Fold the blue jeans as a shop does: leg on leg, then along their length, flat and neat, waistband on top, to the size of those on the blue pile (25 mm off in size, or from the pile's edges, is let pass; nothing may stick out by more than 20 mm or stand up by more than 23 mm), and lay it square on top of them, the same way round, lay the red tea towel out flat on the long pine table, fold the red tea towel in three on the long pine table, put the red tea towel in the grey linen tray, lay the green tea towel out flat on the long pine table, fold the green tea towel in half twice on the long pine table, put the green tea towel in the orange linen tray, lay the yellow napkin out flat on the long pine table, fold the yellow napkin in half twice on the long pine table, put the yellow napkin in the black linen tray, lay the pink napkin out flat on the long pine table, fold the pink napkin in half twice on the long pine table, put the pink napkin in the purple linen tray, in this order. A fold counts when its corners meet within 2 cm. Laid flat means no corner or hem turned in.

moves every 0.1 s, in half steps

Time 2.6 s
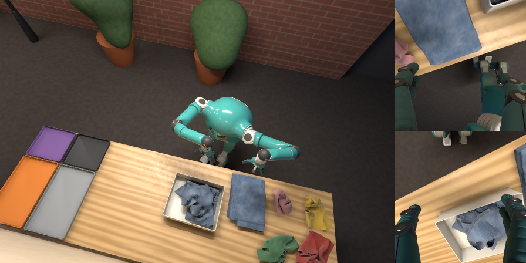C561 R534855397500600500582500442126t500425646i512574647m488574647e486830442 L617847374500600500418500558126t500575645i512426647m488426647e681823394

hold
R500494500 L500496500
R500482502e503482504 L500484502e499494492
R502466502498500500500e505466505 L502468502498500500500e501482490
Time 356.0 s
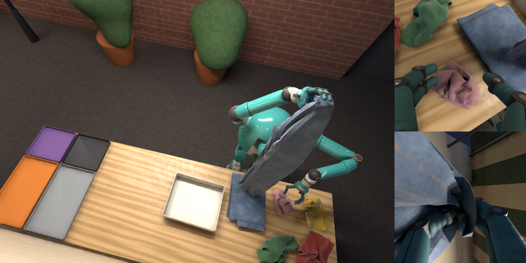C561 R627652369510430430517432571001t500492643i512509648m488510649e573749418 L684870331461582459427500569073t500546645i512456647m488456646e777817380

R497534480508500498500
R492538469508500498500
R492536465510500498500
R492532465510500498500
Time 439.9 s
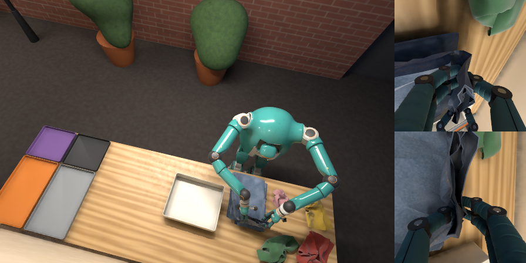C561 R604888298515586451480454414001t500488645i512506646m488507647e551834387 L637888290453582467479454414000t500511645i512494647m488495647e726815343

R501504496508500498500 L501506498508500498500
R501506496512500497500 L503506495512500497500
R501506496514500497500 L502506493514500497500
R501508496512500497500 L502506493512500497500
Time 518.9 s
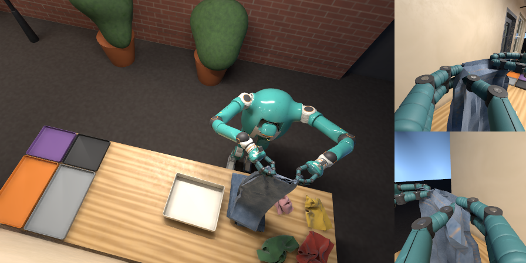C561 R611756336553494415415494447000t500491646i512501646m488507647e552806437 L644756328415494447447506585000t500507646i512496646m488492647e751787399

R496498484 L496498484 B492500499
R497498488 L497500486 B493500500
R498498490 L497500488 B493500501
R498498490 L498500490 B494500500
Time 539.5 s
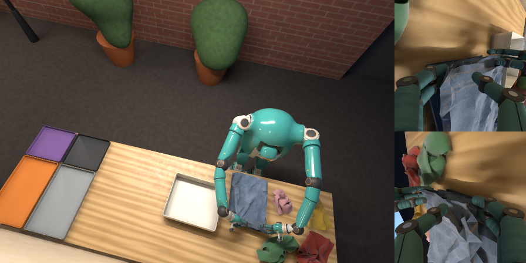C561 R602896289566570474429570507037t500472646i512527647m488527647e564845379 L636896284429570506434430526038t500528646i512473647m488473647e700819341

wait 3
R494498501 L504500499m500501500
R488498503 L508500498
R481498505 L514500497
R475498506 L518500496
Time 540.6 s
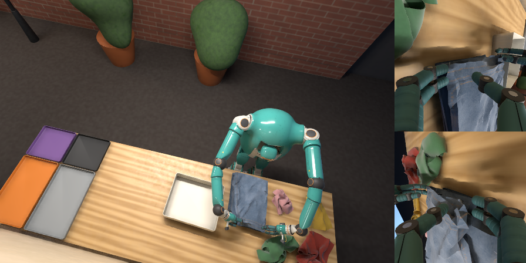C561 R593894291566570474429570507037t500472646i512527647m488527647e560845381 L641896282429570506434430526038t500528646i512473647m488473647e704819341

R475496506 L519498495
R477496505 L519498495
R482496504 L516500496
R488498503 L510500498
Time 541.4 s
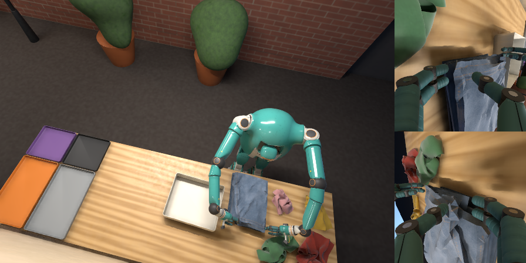C561 R588894293566570474429570507037t500472646i512527647m488527647e558844382 L646895281429570506434430526038t500528646i512473647m488473647e706819341

R492474508496500507500 L502494500
R487458513493502512500 L504488501
R487446522490504517500 L507486503498500499500
R485436530487504522500 L509484502496498499500
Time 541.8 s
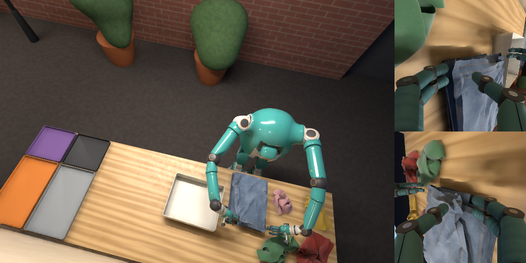C561 R585885295559574469423564504037t500472646i512527647m488527647e548841388 L647893281429570506433430527038t500528646i512473647m488473647e707816341

R485432541486504526500 L511480504496498499500
R488436546490508527500 L512478506496500499500
R493440547494510528500 L512478506496500499500
R497446548497512530500 L512478506496500499500
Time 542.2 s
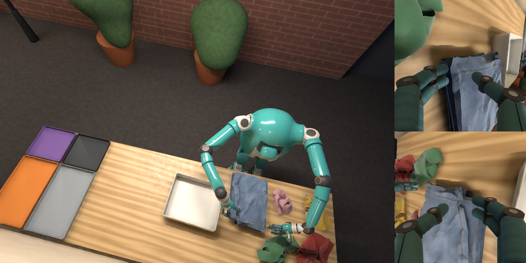C561 R582872304541582459412547505037t500472646i512527647m488527647e535830399 L649889282429571503433432529038t500528646i512473647m488473647e710808341

R498450552497512531500 L513476503496500499500
R498452554497512531500 L513478503496500499500
R501454555497512531500 L511478504496500499500
R504462559497514531500 L509476502496500499500
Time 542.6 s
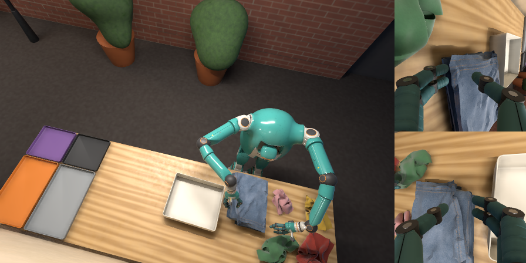C561 R581861316517587454404525512037t500472646i512527647m488527647e530819405 L652884283430571500432433531038t500528646i512473647m488473647e713802342

R504466563497514531500 L511476502496500499500
R506474560498512527500 L509480504498500499500
R506480552499508523500 L509484502498500499500
R505490538500506516500 L506488501
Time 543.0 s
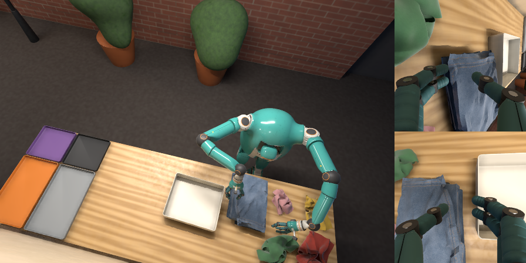C561 R581855329494587451402505520037t500472646i512527647m488527647e530812407 L654879283430572498432435532038t500528646i512473647m488473647e715797343

R504496526500506510500 L506492499
R503498514501502506500
R501500504500500502500 L500498500
R500500500
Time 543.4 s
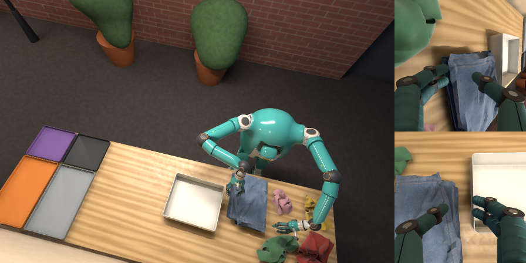C561 R582855332489586451403500523037t500472646i512527647m488527647e530811407 L655878283431572498432435533038t500528646i512473647m488473647e716796344

hold
L500500500498500500500
L498500499
L493500497497498503500
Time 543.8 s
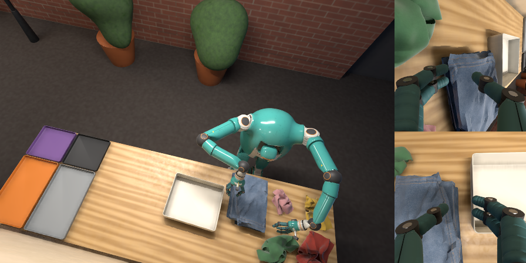C561 R582854332489586451403500523037t500472646i512527647m488527647e530811407 L654878283430572498432435533038t500528646i512473647m488473647e716796344

L486500495495496505500
L480500492493494506500
L473498492490492509500
L471496488488488509500e518506500
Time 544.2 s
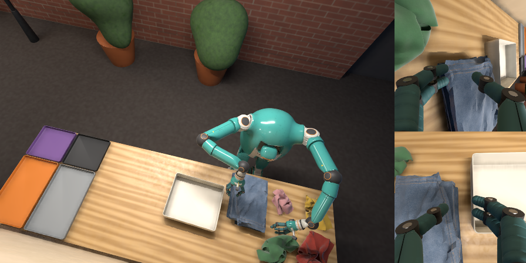C561 R582854332489586451403500523037t500472646i512527647m488527647e530811407 L650878282427568491433434534038t500528646i512473647m488473647e717796344

L468494487486486509500e520506499
L464492486484484510500
L464492488484482510500
L467486489485480508500
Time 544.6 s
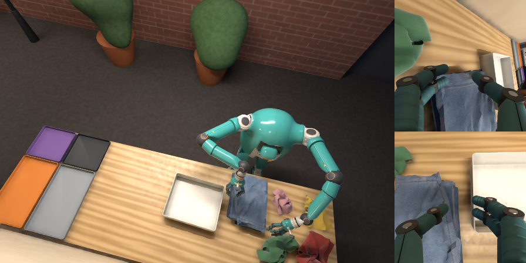C561 R582855332489587451403500523037t500472646i512527647m488527647e530811407 L642876278425561475434433534037t500528646i512473647m488473647e721797344

L471486492486478503500
L476484495485478499500
L482482502487478497500
L490482509490478494500
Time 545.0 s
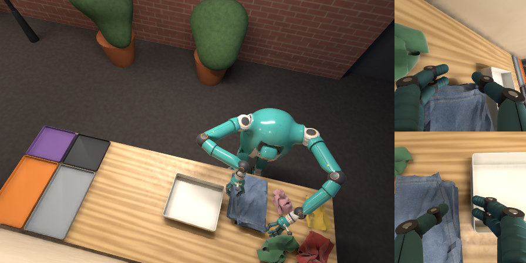C561 R582854332489586451403500523037t500472646i512527647m488527647e530811407 L637873277430557457429436529037t500528646i512473647m488473647e725798344

L495482515493480489500e525506502
L504480524496482482500e525506502
L510482533499484480500e525506502
L515480540501486477500e524504505
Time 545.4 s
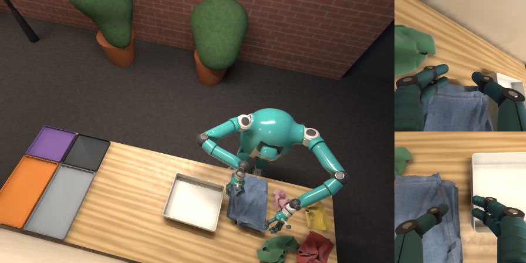C561 R582855332489586451403500523037t500472646i512527647m488527647e530811407 L638869282444563446419445521037t500528646i512473647m488473647e730799344

L523480546502490473500e524504505
L528476551502494473500e524502505
L533480554503498470500e524504505
L536476555505500470500e522502505
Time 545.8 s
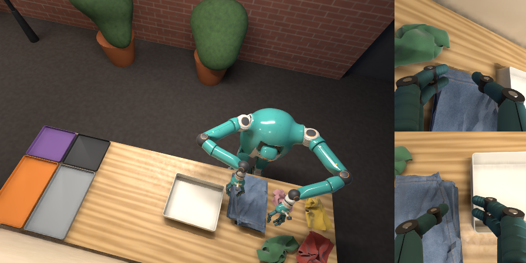C561 R582855332489587451403500523037t500472646i512527647m488527647e530811407 L644864293461574445408463516037t500528646i512473647m488474647e736800345

L538474555505502470500e520500506
L539478552505504470500e517502504
L540476548504506472500e518502506
L539476544504506474500e516500507
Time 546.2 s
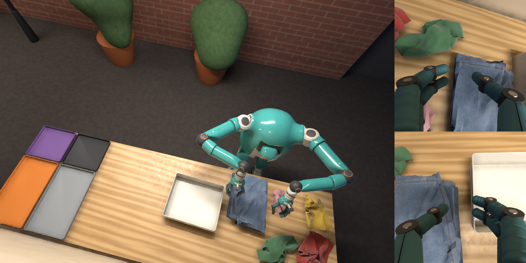C561 R582854332489586451403500523037t500472646i512527647m488527647e530811407 L653859305476582448403483518037t500528646i512473647m488474647e740801347

L536480539503506479500e514500505
L532484532504506481500e511502502
L526486525502504483500e507500503
L521488518501504487500e505498503
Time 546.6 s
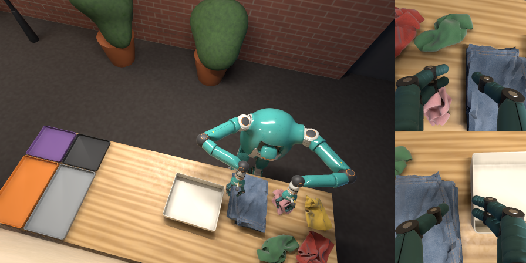C561 R582855332489587451403500523037t500472646i512527647m488527647e530811407 L660855312486586451402497522037t500528646i512473647m488474647e743801348

L513492511501502494500e504498501
L506500507501500496500e500502498
hold
hold
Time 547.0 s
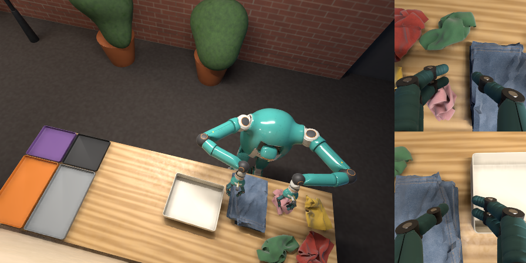C561 R582854332489586451403500523037t500472646i512527647m488527647e530811407 L662854314489586451403500523037t500528646i512473647m488474647e743800348

hold
hold
R504502507504500499500t500505500i500495500m500495500
R508504517510500498500
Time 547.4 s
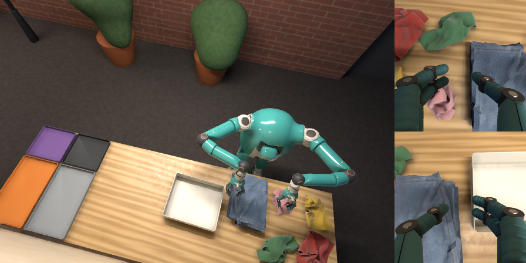C561 R582855333489587452403500523036t500473646i512526647m488526647e530811407 L662854314489587451403500523037t500528646i512473647m488474647e743801348

R516506525516500496500t500505500i500495500m500495500
R522510532519500495500t500505500i500495500m500495500
R526518541525500494500t500505500i500495500m500495500
R528526549529500493500t500505500i500495500m500495500
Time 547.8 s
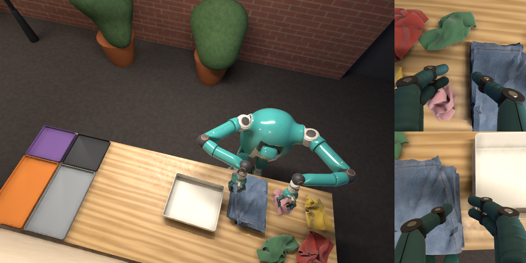C561 R586857340492593465403500523022t500480646i512520647m488520647e531811405 L662854314489587451403500523037t500528646i512473647m488474647e743801348

R526532551531500493500t500505500i500495500m500495500
R526536549533500492500t500505500i500495500m500495500e509506486
R525538545533500492500t500505500i500495500m500495500
R523540546531500493500t500505500i500495500m500495500
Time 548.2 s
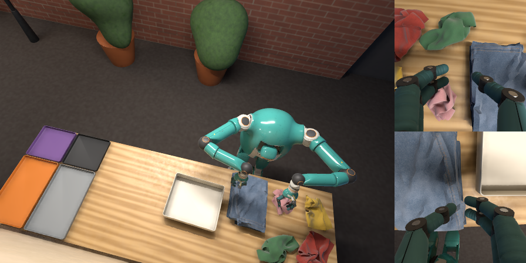C561 R592865351497599488403500523011t500486646i512514647m488514647e533813402 L662854314489586451403500523037t500528646i512473647m488474647e743801348

R526544549523500495500t500505500i500495500m500495500
R527544553514500497500t500505500i500495500m500495500
R527552553t500505500i500495500m500495500
R526558549t500505500i500495500m500495500
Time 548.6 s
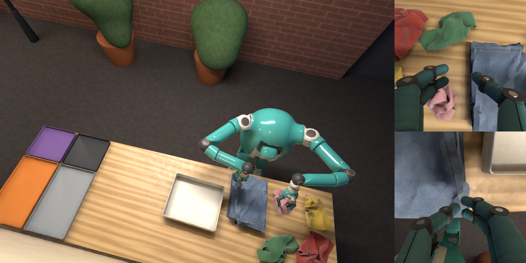C561 R598875363500600500403500523000t500492646i512508647m488508647e533818401 L662854314489587451403500523037t500528646i512473647m488474647e743801348

R524558542t500503499i500497499m500497499
R520552534t500511495i500491496m500491496
R512540524t500519489i500485492m500484492
R506528515t500524485i500481490m500481490
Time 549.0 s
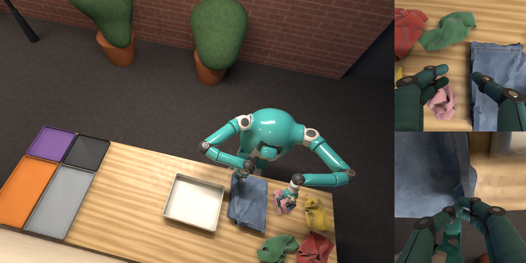C561 R602886370500600500403500523000t500497644i512504645m488504645e534825400 L662854314489587451403500523037t500528646i512473647m488474647e743801348

R502514508
Rt500520487
hold
R500500500
hold
R500502500
R500504500
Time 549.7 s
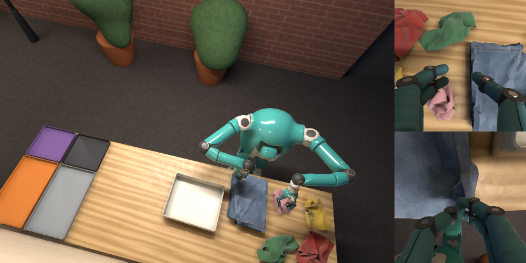C561 R602888372500600500403500523000t500499643i512502645m488502645e534826401 L662854314489587451403500523037t500528646i512473647m488474647e743801348

R500508500
R500510498
R500510498
R500510498
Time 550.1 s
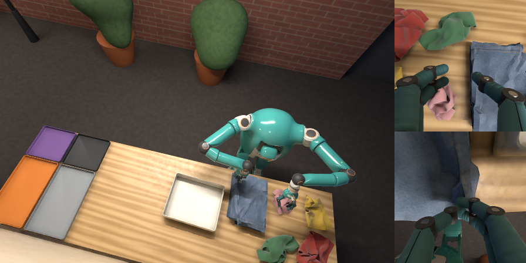C561 R602890371500600500403500523000t500499643i512502645m488502645e534827401 L662854314489587451403500523037t500528646i512473647m488474647e743801348

R500512500
R498512500
R498510500
R500510500
